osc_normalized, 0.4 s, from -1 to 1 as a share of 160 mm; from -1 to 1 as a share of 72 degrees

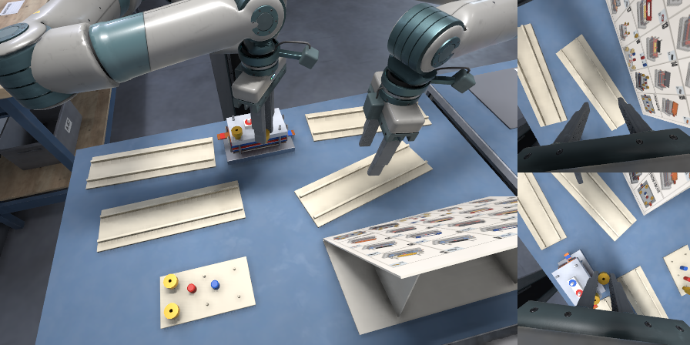R 442 85 153, 1 0 -100, 90 -44 1, 25. L 497 312 129, 0 0 -100, 100 2 0, 68. Base. Camera 861 98 603, -57 -4 -82, 0 100 -5

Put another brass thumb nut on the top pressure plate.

[-0.513, 0.102, 0.095, 0.001, 0.004, 0.443, 1.00, 0.000, 0.000, 0.000, 0.000, 0.000, 0.000, -0.06, 0.000, 0.000, 0.000]
